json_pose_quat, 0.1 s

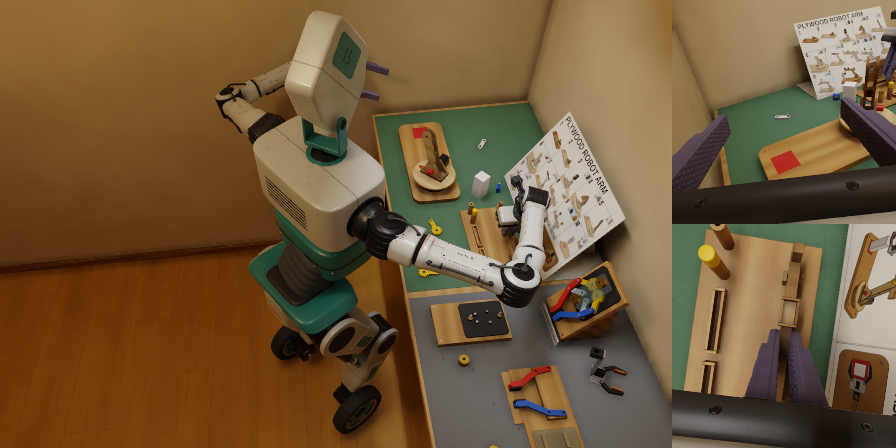R 498 -300 45, 20 28 -94, 82 -57 0, 11. L 539 313 227, 55 -82 -18, -83 -56 0, 128. Base. Camera -522 -830 1407, 37 51 -77, 77 -64 -5
{"right": {"position": [0.498, -0.300, 0.045], "rotation": [0.081, -0.873, -0.455, -0.155], "gripper": 0.011}, "left": {"position": [0.539, 0.313, 0.227], "rotation": [0.300, 0.677, -0.361, 0.567], "gripper": 0.128}, "base": [0.000, 0.000, 0.000]}

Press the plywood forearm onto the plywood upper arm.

{"right": {"rotation": [0.080, -0.873, -0.455, -0.156], "gripper": 0.000}}
